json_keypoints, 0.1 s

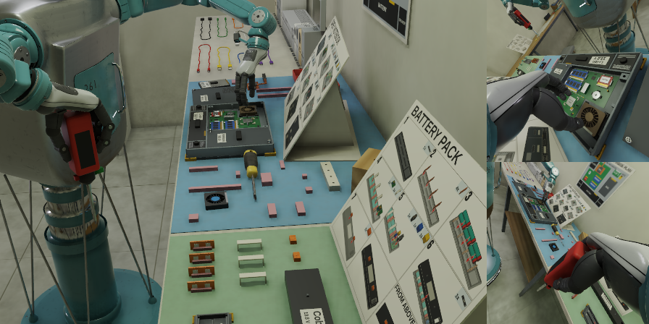R 335 -395 239, -2 15 -99, 62 78 10, 35, tips 14 13 124, 19 63 125, 4 63 125. L 437 313 71, 1 -1 -100, 14 99 -1, 55, tips 15 -12 124, 21 -82 126, 4 -82 125. Base. Camera 818 -1144 624, -24 86 -45, 97 24 -5
{"right": {"points": [338.4, -412.7, 357.2, 318.2, -416.5, 235.8, 352.6, -373.5, 241.3], "thumb": [14.3, 13.0, 124.2], "index": [19.0, 63.3, 125.4], "middle": [3.5, 63.5, 125.4]}, "left": {"points": [436.4, 314.2, 191.2, 442.4, 350.6, 70.9, 431.6, 275.9, 71.5], "thumb": [15.1, -11.8, 124.4], "index": [21.0, -82.3, 125.5], "middle": [4.1, -82.1, 125.1]}, "base": [0.0, 0.0, 0.000]}

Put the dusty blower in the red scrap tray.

{"right": {"points": [338.2, -412.7, 358.2, 322.7, -410.7, 237.6, 347.7, -379.3, 241.6], "thumb": [17.5, 57.0, 110.2], "index": [20.0, 35.2, 112.5], "middle": [4.4, 48.6, 118.3]}, "left": {"points": [435.5, 320.2, 194.2, 452.8, 354.2, 74.3, 418.2, 286.9, 74.1], "thumb": [15.2, -11.4, 124.4], "index": [21.0, -81.6, 125.5], "middle": [4.1, -82.3, 125.5]}, "base": [0.0, 0.2, 0.000]}
